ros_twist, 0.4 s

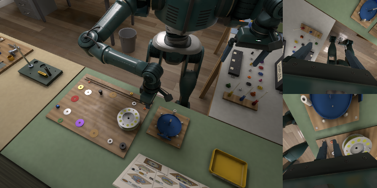R 415 -98 65, 0 0 -100, 96 -28 0, 20. L 279 221 277, 0 0 -100, 0 -100 0, 110. Base. Camera 802 -73 681, -58 -10 -81, -19 98 2

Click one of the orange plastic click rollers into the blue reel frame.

right_twist: {linear: {x: -0.004, y: -0.045, z: -0.028}, angular: {x: 0.01, y: 0.00, z: 0.05}}
right_gripper: {position: 0.020}
left_twist: {linear: {x: 0.000, y: 0.000, z: 0.000}, angular: {x: 0.00, y: 0.00, z: 0.00}}
left_gripper: {position: 0.110}
cmd_vel: {linear: {x: 0.000, y: 0.000}, angular: {z: 0.000}}
